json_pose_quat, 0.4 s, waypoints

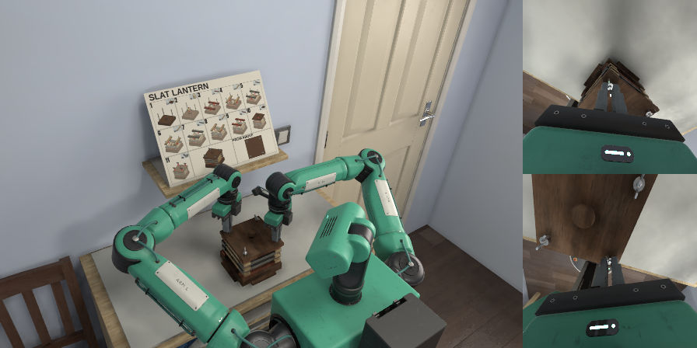R 424 -54 163, 0 0 -100, 48 -88 0, 8. L 544 64 164, -1 0 -100, 48 -88 0, 9. Base. Camera -385 572 1139, 67 -46 -58, -54 -84 4
{"right": {"position": [0.424, -0.054, 0.163], "rotation": [0.000, 0.969, 0.245, 0.000], "gripper": 0.008}, "left": {"position": [0.544, 0.064, 0.164], "rotation": [0.001, 0.969, 0.246, -0.003], "gripper": 0.009}, "base": [0.000, 0.000, 0.000]}

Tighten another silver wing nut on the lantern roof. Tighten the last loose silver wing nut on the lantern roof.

{"right": {"position": [0.424, -0.055, 0.164], "rotation": [0.000, 0.974, -0.228, -0.002], "gripper": 0.009}, "left": {"rotation": [0.000, 0.974, -0.229, -0.004]}}
